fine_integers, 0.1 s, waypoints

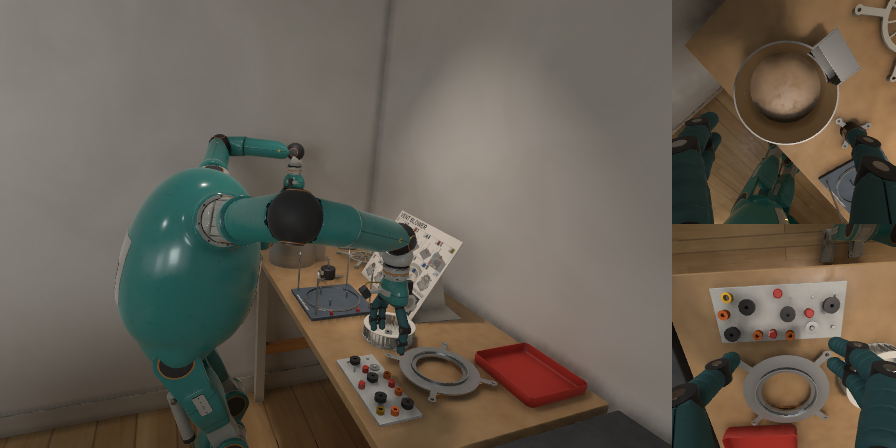R 361 -442 131, 2 1 -100, 1 100 1, 90, tips 0 -54 145, 12 53 147, -12 53 147. L 381 418 225, 1 0 -100, 76 -65 1, 126, tips 0 75 145, 12 -74 147, -12 -74 147. Base. Camera -115 -1180 615, 39 89 -25, 92 -38 8
36060,-44191,13099,91,31235,104,8996,0,-5414,14532,1152,5291,14691,-1151,5292,14691,38067,41815,22511,28534,13035,55,12610,0,7514,14544,1151,-7407,14654,-1152,-7407,14654,0,0,0

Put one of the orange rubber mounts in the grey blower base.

36129,-44398,12949,1384,31203,91,8414,0,-4764,14532,1151,4911,14689,-1152,4911,14689,38063,41835,22469,28610,12822,37,12610,0,7514,14544,1152,-7407,14654,-1151,-7407,14654,50,33,-6
